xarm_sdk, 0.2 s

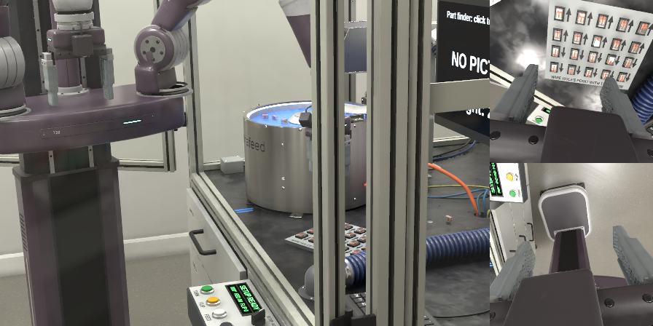R 337 -93 402, 0 0 -100, 0 -100 0, 94. L 330 461 166, 0 1 -100, 97 22 0, 76. Base. Camera 1789 -535 673, -85 46 -27, 48 88 -4
right.set_servo_cartesian([337.1, -92.9, 402.0, 179.9, 0.1, 0.0])
right.set_gripper_position(850)
left.set_servo_cartesian([329.8, 460.9, 165.7, -179.9, -0.3, 102.9])
left.set_gripper_position(686)
base.move(0.0, 0.0, 0.0)

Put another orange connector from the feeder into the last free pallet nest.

right.set_servo_cartesian([337.0, -92.8, 402.1, 180.0, 0.0, 0.0])
left.set_servo_cartesian([355.6, 426.5, 186.5, -179.8, 0.1, 102.9])
left.set_gripper_position(822)
